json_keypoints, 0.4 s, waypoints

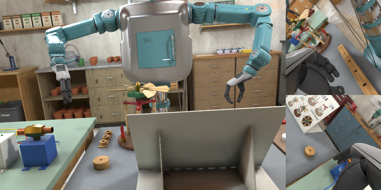R 458 -379 243, 0 1 -100, 93 37 0, 96, tips 15 -12 123, 21 106 124, 4 106 125. L 300 354 135, 0 0 -100, -8 100 0, 21, tips 15 -29 124, 21 -65 125, 4 -64 125. Base. Camera 1400 2 469, -97 -7 -25, -5 100 -8
{"right": {"points": [457.6, -379.8, 362.9, 403.9, -400.5, 242.7, 511.8, -357.8, 243.2], "thumb": [15.0, -12.2, 122.7], "index": [21.5, 105.5, 124.3], "middle": [4.1, 106.2, 125.4]}, "left": {"points": [299.5, 354.1, 255.3, 298.1, 374.3, 135.3, 301.3, 333.6, 135.3], "thumb": [14.9, -28.7, 123.9], "index": [21.4, -64.8, 125.4], "middle": [3.8, -64.2, 124.9]}, "base": [0.0, 0.0, 0.000]}

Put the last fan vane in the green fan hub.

{"right": {"points": [457.7, -379.8, 362.8, 404.1, -400.6, 242.6, 511.9, -357.9, 243.1], "thumb": [15.1, -12.3, 122.7], "index": [21.4, 105.6, 124.6], "middle": [4.1, 106.4, 125.3]}, "left": {"points": [268.1, 404.6, 206.2, 267.9, 424.9, 86.2, 268.2, 384.2, 86.3], "thumb": [14.9, -28.5, 123.9], "index": [21.4, -64.0, 125.5], "middle": [3.8, -63.6, 124.9]}}
